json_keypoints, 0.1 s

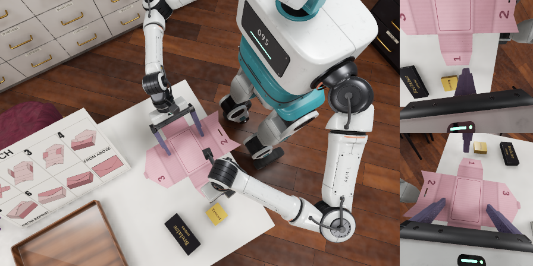R 437 48 859, -2 58 -81, 100 3 0, 128. L 402 267 875, -1 9 -100, -99 -16 -1, 0. Base. Camera 482 313 1793, -11 -27 -95, -88 48 -3
{"right": {"points": [438.6, -22.0, 956.0, 362.6, 46.0, 858.7, 510.4, 50.3, 858.6]}, "left": {"points": [403.4, 256.6, 995.0, 392.5, 265.4, 875.4, 412.2, 268.5, 875.5]}, "base": [0.0, 0.0, 0.000]}

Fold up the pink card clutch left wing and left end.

{"right": {"points": [444.9, -24.6, 950.9, 361.9, 34.0, 853.1, 508.6, 53.7, 852.4]}, "left": {"points": [403.8, 256.8, 994.8, 393.0, 265.5, 875.2, 412.7, 268.6, 875.3]}}
